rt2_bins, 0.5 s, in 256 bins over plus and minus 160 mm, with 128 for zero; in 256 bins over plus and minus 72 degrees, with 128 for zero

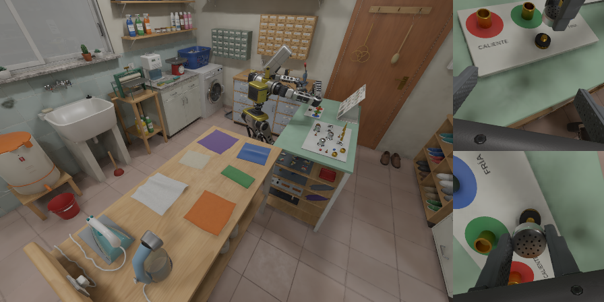R 471 -281 939, 0 0 -100, -20 98 -1, 37. L 519 -142 952, -11 -77 -63, -99 14 0, 110. Base. Camera -1332 -1322 1797, 44 64 -63, 83 -56 1

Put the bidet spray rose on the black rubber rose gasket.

0 129 129 101 128 129 128 181 128 128 128 128 128 128 0 128 128 128
